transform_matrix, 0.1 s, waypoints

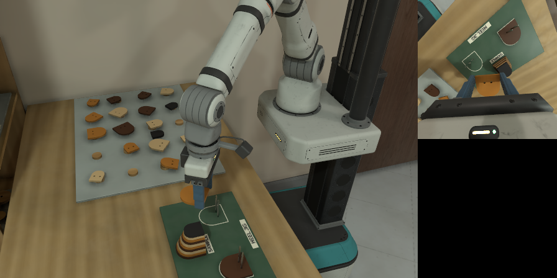R 494 422 134, 0 0 -100, 49 87 0, 56. Base. Camera 630 1005 709, -20 -79 -58, -97 25 0
matrix: -0.872 0.489 0.001 0.494 0.489 0.872 0.004 0.422 0.001 0.004 -1.000 0.134; gripper: 0.056
base: 0.000 0.000 0.000

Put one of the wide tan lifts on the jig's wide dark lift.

matrix: -0.999 -0.041 0.000 0.438 -0.041 0.999 0.007 0.525 0.000 0.007 -1.000 0.134; gripper: 0.046
base: 0.000 0.000 -0.001
